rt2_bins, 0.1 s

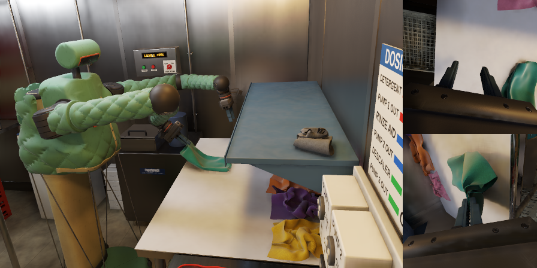R 536 168 1013, 74 5 -67, -67 -4 -74, 4. L 724 418 1075, 24 0 -97, 0 -100 0, 46. Base. Camera 1104 -1337 1646, -29 89 -34, 96 28 -8

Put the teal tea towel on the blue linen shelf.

0 128 128 128 128 128 128 255 128 128 128 128 128 128 124 128 128 128
